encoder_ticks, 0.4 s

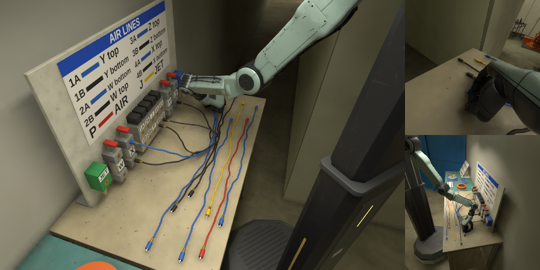R joints -21 27 44 -40 -89 156, 620 26 -3, 39 -19 -90, -49 -87 -3, 0, tips 23 42 127, 25 68 129, 8 52 87, -14 49 77. Torso joints 822. Base. Camera -316 602 762, 66 -36 -66, -48 -88 0
1814,2355,2554,1594,1039,3827,0,23,42,127,25,68,129,8,52,87,-14,49,77,822,0,0,2048

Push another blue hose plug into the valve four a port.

1814,2352,2564,1594,1033,3823,0,23,53,122,26,57,124,8,52,81,-14,49,73,822,0,0,2048
